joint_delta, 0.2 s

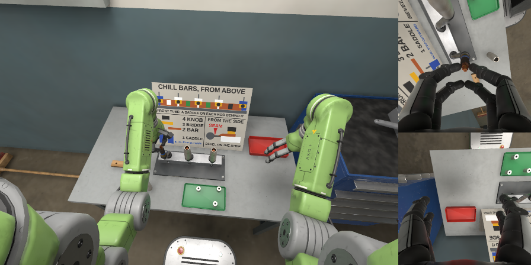R joints 15 -30 91 56 113 156 9, 439 -291 1042, 0 0 -100, 0 100 0, 126, tips 18 -74 147, 18 74 147, -18 74 147, -18 -74 147. L joints 2 -7 48 77 105 165 81, 483 215 983, 0 1 -100, -93 38 0, 13, tips 18 15 145, 18 -14 145, -18 -8 142, -18 8 142. Torso joints 806. Base. Head 5 55. Camera 105 6 1642, 57 5 -82, 9 -100 0

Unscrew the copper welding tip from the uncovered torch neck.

L500500501500500500500503t500502500i500499500m500497501r500503501 B500500500 E501500
